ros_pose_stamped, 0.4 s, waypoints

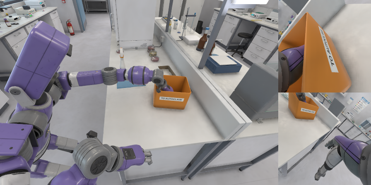R 480 -255 160, 0 0 -100, 97 26 0, 96, tips 15 -12 123, 21 106 124, 4 106 125, -13 107 122. L 748 168 37, -13 14 -98, -99 5 14, 96, tips 15 11 123, 21 -103 125, 4 -106 125, -12 -105 122. Camera 474 -427 673, 11 73 -68, 99 -13 2
right_pose: {position: {x: 0.4800, y: -0.2548, z: 0.1597}, orientation: {x: -0.610, y: -0.792, z: 0.001, w: 0.002}}
right_gripper: {position: 0.0960}
right_thumb: {thumb_x: 0.0150, thumb_y: -0.0120, thumb_z: 0.1231}
right_index: {index_x: 0.0211, index_y: 0.1056, index_z: 0.1242}
right_middle: {middle_x: 0.0040, middle_y: 0.1063, middle_z: 0.1253}
right_ring: {ring_x: -0.0125, ring_y: 0.1067, ring_z: 0.1216}
left_pose: {position: {x: 0.7485, y: 0.1682, z: 0.0371}, orientation: {x: -0.682, y: 0.725, z: 0.094, w: 0.000}}
left_gripper: {position: 0.0960}
left_thumb: {thumb_x: 0.0152, thumb_y: 0.0109, thumb_z: 0.1235}
left_index: {index_x: 0.0213, index_y: -0.1029, index_z: 0.1252}
left_middle: {middle_x: 0.0040, middle_y: -0.1056, middle_z: 0.1254}
left_ring: {ring_x: -0.0121, ring_y: -0.1052, ring_z: 0.1219}

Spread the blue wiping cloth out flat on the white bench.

right_pose: {position: {x: 0.4804, y: -0.2550, z: 0.1600}, orientation: {x: -0.610, y: -0.792, z: 0.001, w: 0.001}}
left_pose: {position: {x: 0.7527, y: 0.1696, z: 0.0431}, orientation: {x: -0.682, y: 0.726, z: 0.093, w: 0.003}}
left_thumb: {thumb_x: 0.0153, thumb_y: 0.0119, thumb_z: 0.1232}
left_index: {index_x: 0.0212, index_y: -0.1055, index_z: 0.1246}
left_middle: {middle_x: 0.0040, middle_y: -0.1064, middle_z: 0.1253}
left_ring: {ring_x: -0.0121, ring_y: -0.1064, ring_z: 0.1218}
